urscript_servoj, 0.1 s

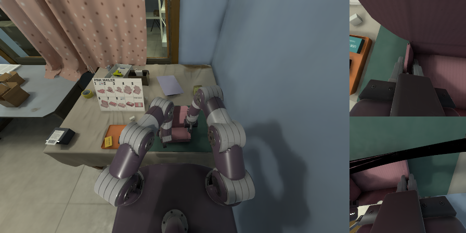R joints -11 53 21 88 1 18 6, 460 -114 820, 0 0 -100, 6 -100 0, 9. L joints -26 63 22 102 -137 45 163, 467 109 790, 60 25 -76, 6 -96 -26, 26. Torso joints 757. Base. Head 0 54. Camera 14 0 1623, 58 0 -81, 0 -100 0
servoj([-0.1845, 0.9194, 0.3586, 1.5424, 0.0123, 0.3199, 0.1100]) # right
rq_move(231) # right
servoj([-0.4575, 1.0933, 0.3830, 1.7841, -2.3873, 0.7848, 2.8469]) # left
rq_move(184) # left
set_torso([0.757])
set_base([0.000, 0.000, 0.0000])
set_head([0.0011, 0.9501])

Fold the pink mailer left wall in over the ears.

servoj([-0.1843, 0.9322, 0.3596, 1.5335, 0.0109, 0.3164, 0.1090]) # right
rq_move(242) # right
servoj([-0.4658, 1.1152, 0.4042, 1.7695, -2.3986, 0.8595, 2.8703]) # left
rq_move(195) # left
set_base([0.000, 0.000, -0.0002])
set_head([0.0002, 0.9481])
